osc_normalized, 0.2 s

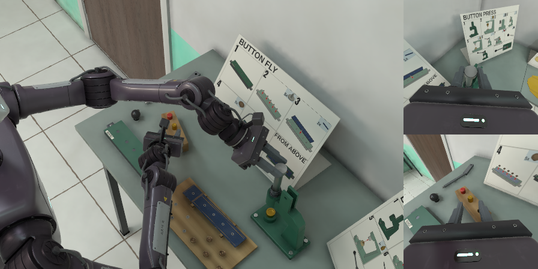R 543 176 84, 55 66 -51, 77 -64 -1, 36. L 676 -183 280, 54 -63 -57, -76 -65 0, 31. Base. Camera 165 -725 1388, 28 52 -80, 88 -47 0

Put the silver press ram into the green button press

[0.000, 0.000, 0.000, 0.000, 0.000, 0.000, 0.34, -0.002, 0.002, -0.031, 0.000, 0.000, 0.000, 0.99, 0.000, 0.000, 0.000]
